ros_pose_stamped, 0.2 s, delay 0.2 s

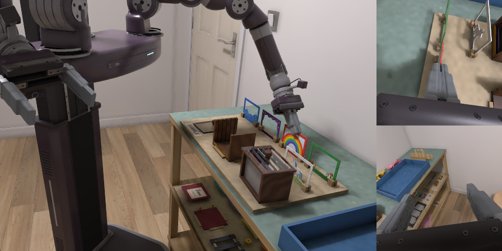R 289 -433 354, 90 -24 -38, -26 -97 -1, 94. L 611 253 101, 49 -49 -72, -71 -70 -1, 1. Base. Camera 668 -784 543, -37 83 -41, 91 42 4
right_pose: {position: {x: 0.2887, y: -0.4333, z: 0.3543}, orientation: {x: 0.822, y: -0.112, z: 0.554, w: 0.067}}
right_gripper: {position: 0.0940}
left_pose: {position: {x: 0.6108, y: 0.2525, z: 0.1013}, orientation: {x: 0.854, y: -0.358, z: 0.349, w: 0.143}}
left_gripper: {position: 0.0014}
base: {forward: 0.0000, left: 0.0000, turn_left: 0.000}

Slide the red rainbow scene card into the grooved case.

right_pose: {position: {x: 0.2886, y: -0.4333, z: 0.3544}, orientation: {x: 0.822, y: -0.112, z: 0.554, w: 0.067}}
left_pose: {position: {x: 0.6107, y: 0.2525, z: 0.1152}, orientation: {x: 0.854, y: -0.358, z: 0.349, w: 0.142}}
left_gripper: {position: 0.0001}
base: {forward: 0.0000, left: 0.0001, turn_left: -0.001}
